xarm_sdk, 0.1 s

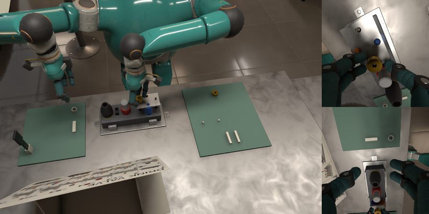R 446 -292 204, 0 1 -100, -100 1 1, 48, tips 0 -33 146, 12 32 146, -12 32 147. L 453 -72 124, 0 0 -100, 89 -46 0, 28, tips 0 23 145, 12 -22 147, -12 -22 147. Base. Camera 979 -81 821, -56 9 -82, 16 99 1
right.set_servo_cartesian([446.1, -292.4, 204.5, 179.7, 0.5, -90.8])
right.set_gripper_position(322)
right.move_thumb(0.0, -33.0, 145.5)
right.move_index(11.5, 31.8, 146.5)
right.move_middle(-11.5, 32.1, 146.9)
left.set_servo_cartesian([452.5, -71.8, 124.2, -180.0, 0.1, 62.9])
left.set_gripper_position(192)
left.move_thumb(0.0, 23.3, 145.3)
left.move_index(11.5, -22.3, 147.0)
left.move_middle(-11.5, -22.3, 146.9)
base.move(0.0, 0.0, 0.0)

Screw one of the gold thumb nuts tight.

right.set_servo_cartesian([446.2, -292.2, 205.5, 179.8, 0.5, -90.7])
right.set_gripper_position(325)
right.move_thumb(0.0, -33.2, 145.5)
right.move_index(11.5, 31.2, 146.4)
right.move_middle(-11.5, 31.9, 146.9)
left.set_servo_cartesian([452.4, -70.8, 125.2, -180.0, 0.1, 86.9])
left.set_gripper_position(190)
left.move_thumb(0.0, 23.4, 145.2)
left.move_index(11.5, -22.4, 147.0)
left.move_middle(-11.5, -22.4, 146.8)
base.move(-0.2, 0.1, 0.0)
